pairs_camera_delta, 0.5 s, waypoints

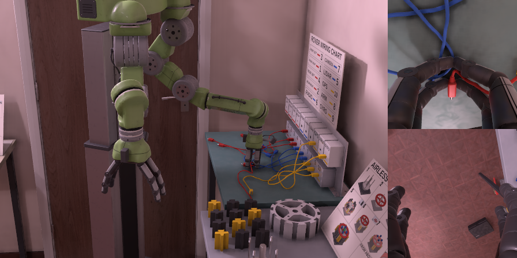R -158 160 1289, -1 93 37, 96 12 -27, 126, tips 18 -74 147, 18 74 147, -18 74 147, -18 -74 147. L 251 154 2090, -2 93 37, -26 35 -90, 0, tips 18 5 143, 18 -4 142, -18 -12 146, -18 11 145. Base. Camera 918, 1 -93 -37

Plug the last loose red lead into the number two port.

R: position x=+0 y=+0 z=+0 | L: position x=+0 y=-10 z=-4 grip=+6 thumb thumb_x=+0 thumb_y=+7 thumb_z=+3 index index_x=+0 index_y=-8 index_z=+4 middle middle_x=+0 middle_y=+0 middle_z=+2 ring ring_x=+0 ring_y=+1 ring_z=+2 | base forward=+0 left=+0 turn_left=+0.0
